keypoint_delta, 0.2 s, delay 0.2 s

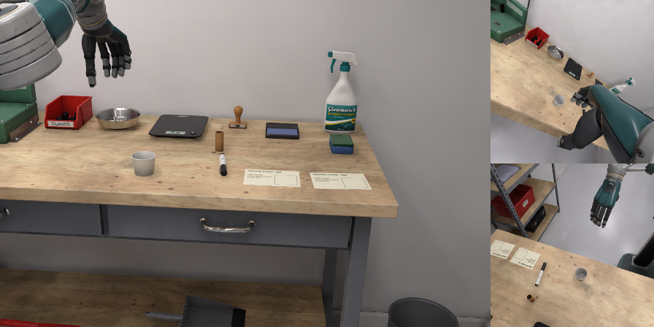R -308 267 1157, -1 100 0, 16 0 99, 77, tips 15 0 124, 21 92 126, 4 93 125, -12 93 122, -28 96 106. Camera 567, 1 37 93, 100 -3 0

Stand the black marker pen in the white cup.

R589555564489501533514501470t500511500i500491500m500490500r500490500l501489503
